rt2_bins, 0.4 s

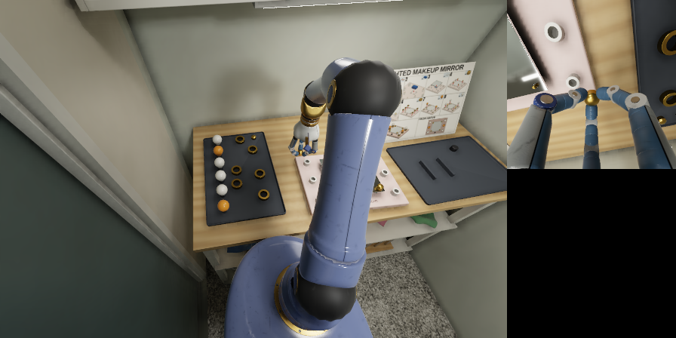R 525 -118 91, 0 1 -100, 72 69 1, 15, tips 0 -15 146, 15 8 146, -13 8 146. Base. Camera 13 140 707, 59 -9 -80, -15 -99 0

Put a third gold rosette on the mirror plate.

0 108 63 132 128 128 119 254 128 128 128 128 128 128 128 128 128 128 128 128
